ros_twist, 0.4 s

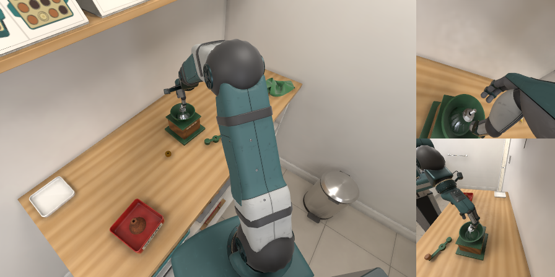R 696 -3 203, 3 4 -100, 100 -8 2, 51, tips 15 14 124, 24 80 126, 6 79 125. Camera 11 146 803, 58 -23 -78, -37 -93 0

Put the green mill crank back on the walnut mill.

twist: {linear: {x: -0.109, y: -0.111, z: 0.007}, angular: {x: -0.11, y: -0.50, z: -0.12}}
gripper: {position: 0.063}
thumb: {thumb_x: 0.000, thumb_y: -0.013, thumb_z: 0.000}
index: {index_x: 0.000, index_y: 0.013, index_z: 0.000}
middle: {middle_x: 0.000, middle_y: 0.014, middle_z: 0.000}
